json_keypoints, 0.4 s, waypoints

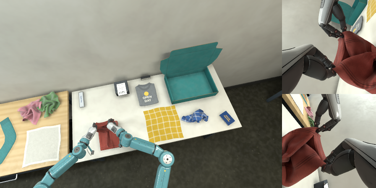R 751 -65 159, 67 3 -74, 48 74 47, 1, tips 14 34 125, 20 49 125, 3 51 127. L 749 70 159, 67 -2 -74, -54 68 -50, 0, tips 16 -38 125, 22 -51 126, 3 -48 125. Base. Camera 373 -268 1344, 43 -4 -90, -21 -98 -5
{"right": {"points": [670.9, -69.2, 248.0, 746.4, -72.8, 154.3, 756.4, -57.5, 164.1], "thumb": [14.3, 33.9, 125.4], "index": [20.5, 48.6, 124.9], "middle": [3.2, 50.8, 126.7]}, "left": {"points": [669.0, 71.8, 248.4, 743.8, 76.7, 154.1, 754.5, 63.1, 164.1], "thumb": [15.5, -37.9, 125.0], "index": [22.4, -51.4, 126.0], "middle": [3.2, -47.5, 125.1]}, "base": [0.0, 0.0, 0.000]}

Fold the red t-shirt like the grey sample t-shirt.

{"right": {"points": [608.5, -70.0, 209.9, 697.1, -73.1, 128.5, 705.3, -58.4, 139.3], "thumb": [17.1, 56.4, 117.5], "index": [19.4, 35.8, 119.4], "middle": [4.3, 43.0, 122.8]}, "left": {"points": [606.8, 70.5, 209.5, 694.8, 75.8, 127.4, 704.0, 62.2, 138.9], "thumb": [17.0, -57.1, 117.8], "index": [19.9, -37.7, 121.0], "middle": [4.1, -42.8, 122.5]}}
